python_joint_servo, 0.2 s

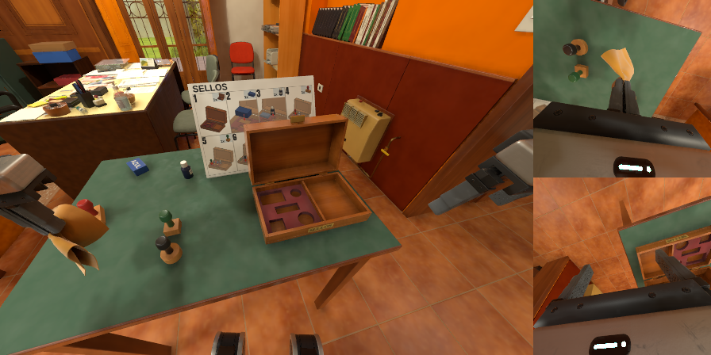R joints 101 90 -76 133 -79 98 -146, 314 -330 202, 20 4 -98, -18 98 0, 110. L joints 65 99 -51 131 104 -97 50, 277 366 168, 1 -5 -100, -26 96 -5, 2. Torso joints 330. Base. Camera 123 2 428, 73 1 -68, 2 -100 0
right.servo_j([1.764, 1.571, -1.334, 2.321, -1.386, 1.706, -2.551])
right.gripper.move(0.110)
left.servo_j([1.142, 1.724, -0.888, 2.279, 1.822, -1.686, 0.866])
left.gripper.move(0.002)
torso.move(0.330)
base.move(0.000, 0.000, 0.000)

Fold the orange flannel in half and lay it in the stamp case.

left.servo_j([1.164, 1.683, -0.842, 2.272, 1.856, -1.735, 0.905])
left.gripper.move(0.000)
